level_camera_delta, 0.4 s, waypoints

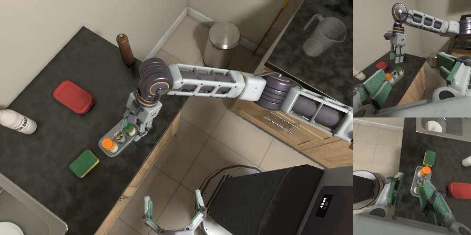R -112 735 187, -33 88 -34, -71 0 70, 50. L 11 624 -21, -8 39 92, 99 -7 12, 112. Camera 963, 3 96 29, 100 -3 0

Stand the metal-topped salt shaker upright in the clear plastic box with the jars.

R506498499499499499500 L499500499500500500500
